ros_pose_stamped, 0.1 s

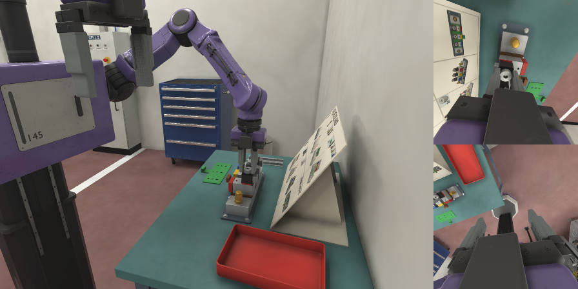R 478 -105 424, 0 0 -100, 0 -100 0, 94. L 518 301 126, 0 -1 -100, -99 -15 0, 25. Base. Camera 773 -367 468, -44 82 -35, 88 47 -2
right_pose: {position: {x: 0.4785, y: -0.1047, z: 0.4243}, orientation: {x: 1.000, y: -0.001, z: 0.000, w: 0.000}}
right_gripper: {position: 0.0940}
left_pose: {position: {x: 0.5182, y: 0.3009, z: 0.1260}, orientation: {x: 0.759, y: -0.651, z: 0.002, w: 0.003}}
left_gripper: {position: 0.0250}
base: {forward: 0.0000, left: 0.0000, turn_left: 0.000}

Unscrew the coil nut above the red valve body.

right_pose: {position: {x: 0.4782, y: -0.1052, z: 0.4244}, orientation: {x: 1.000, y: -0.001, z: 0.001, w: 0.000}}
left_pose: {position: {x: 0.5183, y: 0.3011, z: 0.1286}, orientation: {x: 0.900, y: -0.436, z: -0.002, w: -0.001}}
left_gripper: {position: 0.0190}
base: {forward: 0.0002, left: 0.0000, turn_left: 0.000}
